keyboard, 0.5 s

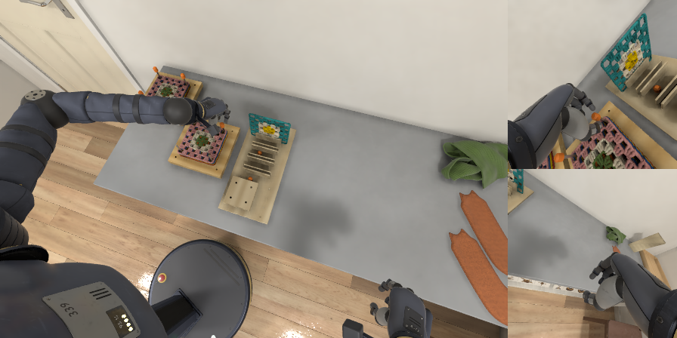R 252 596 -89, 0 100 0, 58 0 82, 15, tips 15 26 124, 15 68 126, 6 43 74, -10 40 66, -22 39 59. L -145 690 432, 2 100 2, -60 3 -80, 13, tips 15 -27 124, 16 -66 125, 6 -43 66, -10 -40 60, -22 -41 53. Base. Camera 794, -5 93 35, 100 5 0

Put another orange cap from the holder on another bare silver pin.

L> d17 r27 s22 i1 e19 j1 z4 thumb 0 1 0 index -1 -2 1 middle 0 0 3 ring 0 0 2 little 0 0 3
